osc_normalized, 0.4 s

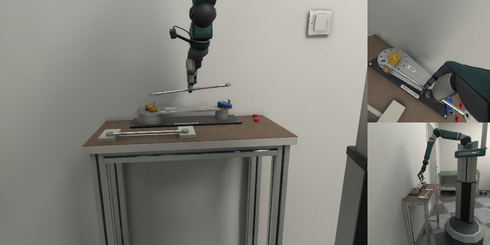R 323 -477 979, 3 27 -96, 24 -94 -26, 0, tips 16 38 124, 16 55 126, 6 45 63. Base. Camera 154 378 1083, 22 -94 -25, -98 -22 -2

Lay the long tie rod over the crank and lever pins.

[-0.010, -0.007, -0.011, 0.000, 0.000, 0.000, 1.00, 0.000, 0.000, 0.000, 0.000, 0.000, 0.000, 0.000, 0.000, 0.000, 0.000, 0.000, 0.000]
